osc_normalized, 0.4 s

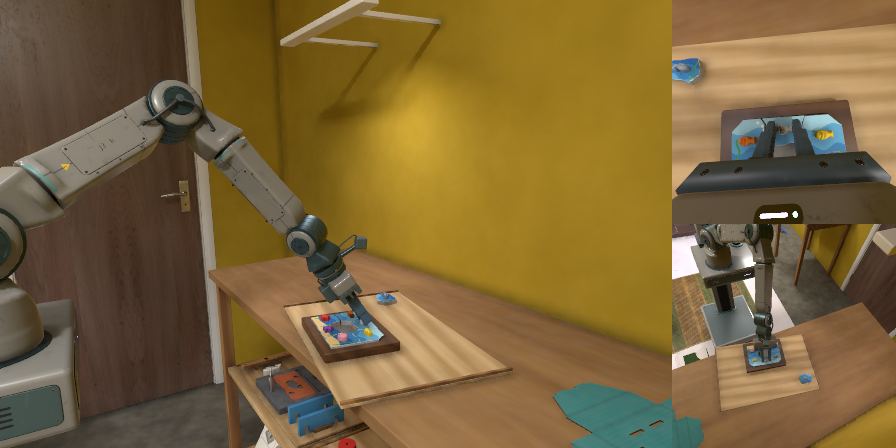R 723 24 51, 51 -12 -85, -22 -98 1, 24. Camera 212 -793 423, 48 86 -17, 87 -49 -4

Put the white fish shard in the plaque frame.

[0.003, -0.002, -0.003, -0.001, 0.003, 0.013, 0.30]
